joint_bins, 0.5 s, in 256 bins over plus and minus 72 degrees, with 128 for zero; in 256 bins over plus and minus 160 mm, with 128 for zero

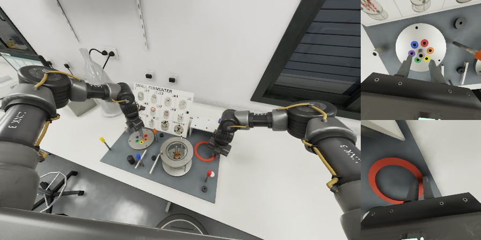R joints 83 20 -114 94 -65 -8 11, 497 -162 26, 0 0 -100, -45 -89 0, 13. L joints 97 32 -126 84 -58 9 -72, 573 316 90, 0 0 -100, -57 -82 0, 44. Torso joints 886. Base. Camera 131 8 683, 69 7 -72, 10 -99 0

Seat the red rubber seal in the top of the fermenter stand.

135 130 131 139 122 131 137 0 128 128 128 128 128 128 128 102 128 128 128 128
